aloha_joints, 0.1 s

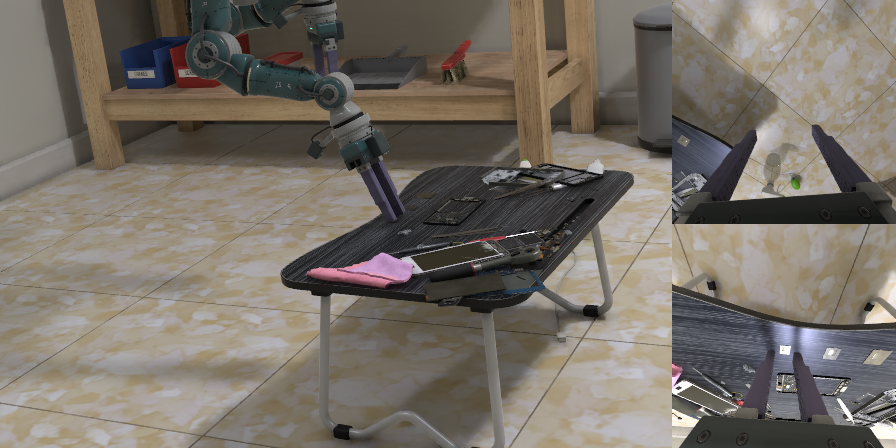R joints -15 4 33 87 7 -55 13, 214 -413 18, 27 -26 -93, 71 71 1, 26. L joints 16 -7 -46 100 8 -115 50, 241 -5 160, 0 0 -100, 0 100 0, 80. Torso joints 200. Camera -356 -2141 608, 25 92 -31, 95 -30 -12
[0.278, -0.114, -0.809, 1.737, 0.137, -2.008, 0.866, 1.00, -0.253, 0.078, 0.574, 1.511, 0.127, -0.964, 0.223, 0.32, 0.200]

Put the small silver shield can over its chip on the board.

[0.278, -0.114, -0.809, 1.737, 0.137, -2.007, 0.866, 1.00, -0.247, 0.080, 0.572, 1.486, 0.126, -0.946, 0.222, 0.32, 0.200]
